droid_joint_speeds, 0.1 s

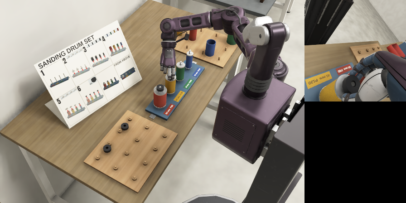R joints 92 42 -110 75 133 -81 -107, 475 -177 120, 0 0 -100, -64 77 0, 32, tips 13 17 105, 20 62 106, 5 61 105, -8 34 55, -18 33 50. Torso joints 733. Base. Camera -155 659 1107, 44 -50 -74, -75 -66 0

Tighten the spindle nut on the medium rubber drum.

[0.00, 0.00, 0.00, -0.01, 0.00, -0.01, -0.01, 0.84, 0.005, 0.027, -0.010, -0.004, -0.016, -0.002, 0.000, 0.000, 0.000, 0.000, 0.000, 0.000, 0.000, 0.000, 0.000, 0.000, 0.000, 0.000, 0.00]
